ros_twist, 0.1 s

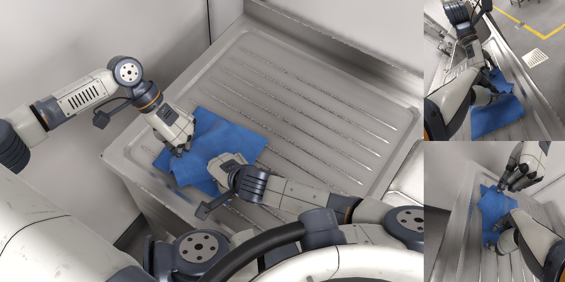R 307 -237 16, -1 0 -100, 92 38 -1, 14, tips 15 26 124, 16 67 126, 6 43 74, -10 40 66, -21 39 59. L 386 -146 70, -1 0 -100, 66 75 -1, 0, tips 15 -41 126, 17 -54 126, 6 -45 64, -10 -42 58, -22 -41 52. Camera -58 -207 846, 51 -2 -86, -13 -99 -5

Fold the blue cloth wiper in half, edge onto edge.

right_twist: {linear: {x: 0.000, y: 0.000, z: 0.000}, angular: {x: 0.00, y: 0.00, z: 0.00}}
right_gripper: {position: 0.010}
right_thumb: {thumb_x: -0.001, thumb_y: 0.048, thumb_z: -0.001}
right_index: {index_x: 0.010, index_y: -0.070, index_z: 0.010}
right_middle: {middle_x: 0.000, middle_y: 0.000, middle_z: 0.000}
right_ring: {ring_x: 0.000, ring_y: 0.000, ring_z: 0.000}
right_little: {little_x: 0.000, little_y: 0.000, little_z: 0.000}
left_twist: {linear: {x: 0.000, y: 0.000, z: 0.000}, angular: {x: 0.00, y: 0.00, z: 0.00}}
left_gripper: {position: 0.000}
left_thumb: {thumb_x: 0.000, thumb_y: 0.000, thumb_z: 0.000}
left_index: {index_x: 0.000, index_y: 0.000, index_z: 0.000}
left_middle: {middle_x: 0.000, middle_y: 0.000, middle_z: 0.000}
left_ring: {ring_x: 0.000, ring_y: 0.000, ring_z: 0.000}
left_little: {little_x: 0.000, little_y: 0.000, little_z: 0.000}
